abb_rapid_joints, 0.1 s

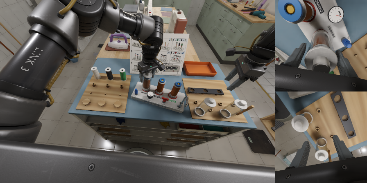R joints 135 50 -131 111 -76 24 -111, 470 -400 1112, 0 0 -100, 97 -26 0, 55. L joints 114 -10 -126 76 -56 32 32, 557 -15 1023, 0 0 -100, -56 83 0, 69. Torso joints 775. Camera 124 6 1462, 59 5 -80, 9 -100 0
T_ROB_R: MoveAbsJ [134.5,49.6,-131.1,110.9,-76.0,23.8,-110.9], vmax, fine, tool0;
T_ROB_R: g_MoveTo 54.7;
T_ROB_L: MoveAbsJ [113.8,-9.7,-126.0,76.2,-55.6,32.0,31.9], vmax, fine, tool0;
T_ROB_L: g_MoveTo 68.5;
Set_torso [775.5];

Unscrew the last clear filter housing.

T_ROB_R: MoveAbsJ [134.6,49.6,-131.1,110.8,-76.1,23.9,-110.9], vmax, fine, tool0;
T_ROB_L: MoveAbsJ [114.2,-10.0,-126.8,76.2,-54.7,32.5,4.1], vmax, fine, tool0;
Set_torso [774.2];
